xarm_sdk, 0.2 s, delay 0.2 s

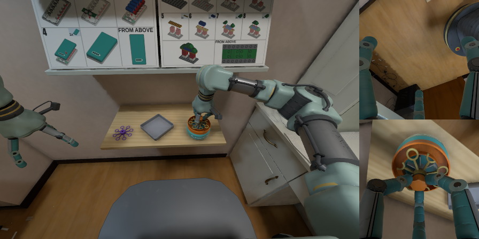R 534 -124 110, 21 0 -98, 0 100 0, 23, tips 0 -21 145, 18 9 146, -15 9 145. L 378 452 150, 0 0 -100, 0 -100 0, 142, tips 0 82 147, 71 -41 147, -71 -41 147. Base. Head -3 44. Camera 108 -3 520, 71 -4 -70, -5 -100 0
right.set_servo_cartesian([533.7, -123.5, 109.8, -180.0, 11.9, -179.8])
right.set_gripper_position(138)
right.move_thumb(0.0, -20.9, 145.5)
right.move_index(17.7, 9.4, 145.6)
right.move_middle(-15.2, 9.0, 144.8)
left.set_servo_cartesian([377.9, 451.7, 149.8, 179.9, 0.1, 0.0])
left.set_gripper_position(850)
left.move_thumb(0.0, 82.0, 146.6)
left.move_index(71.1, -41.1, 146.5)
left.move_middle(-71.1, -41.0, 146.5)
base.move(0.0, 0.0, 0.0)
head.move(-2.8, 44.0)

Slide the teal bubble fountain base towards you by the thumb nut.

right.set_servo_cartesian([521.2, -123.9, 112.3, -179.9, 11.9, -179.9])
right.set_gripper_position(49)
right.move_thumb(0.0, -2.8, 136.4)
right.move_index(-6.2, -4.0, 130.7)
right.move_middle(6.2, -3.6, 131.1)
left.set_servo_cartesian([377.6, 451.8, 149.9, 179.9, 0.1, 0.0])
base.move(-0.1, 0.1, 0.0)
